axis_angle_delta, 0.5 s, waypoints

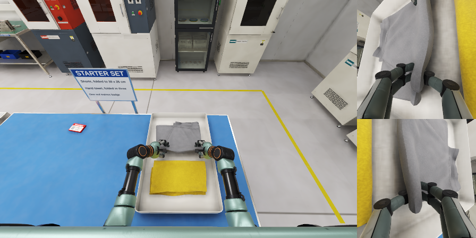R 519 -119 38, 54 36 -76, 82 0 57, 4, tips 0 -11 144, 12 11 145, -12 11 145. L 521 76 37, 50 -49 -72, -82 0 -57, 4, tips 0 10 143, 12 -11 145, -12 -10 145. Base. Head 0 50. Camera 130 0 781, 64 0 -77, 0 -100 0

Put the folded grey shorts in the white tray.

right position: -0.2 0.0 -0.4; rotation: 0.41 0.89 -0.21 0.1; gripper: 0.0; thumb: 0.0 1.8 -0.9; index: 0.0 -1.4 -0.6; middle: 0.0 -1.4 -0.6
left position: -0.3 0.0 -0.2; rotation: 0.14 0.85 -0.50 0.1; gripper: 0.0; thumb: 0.0 -1.7 -0.9; index: 0.0 1.3 -0.6; middle: 0.0 1.2 -0.6
